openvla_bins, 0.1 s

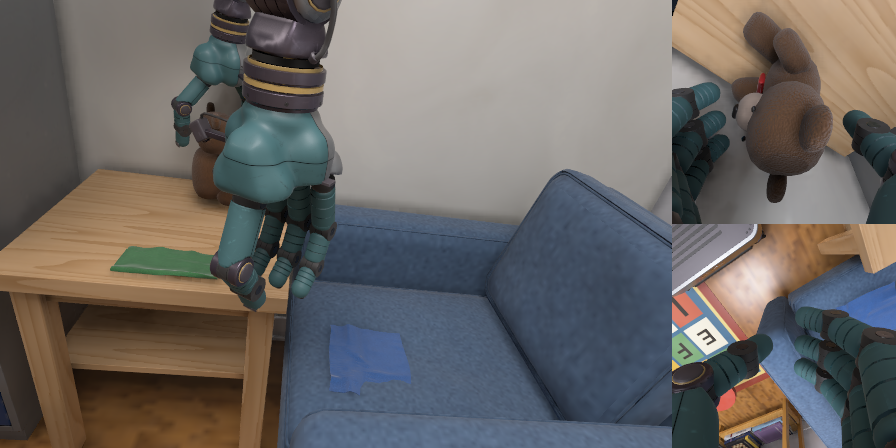R -90 73 550, -15 87 48, 44 -37 82, 26, tips 0 -29 232, 37 26 235, 0 26 234, -37 26 235. L -296 -227 1045, -27 78 57, -73 22 -65, 149, tips 0 90 232, 37 -88 234, 0 -87 235, -37 -88 235. Camera 1128, 15 -87 -47

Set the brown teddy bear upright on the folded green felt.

128 128 128 128 128 128 33 128 128 128 128 128 128 128 128 128 128 128 128 128 128 128 128 128 128 189 128 128 128 128 128 128 128 128 128 128 128 128
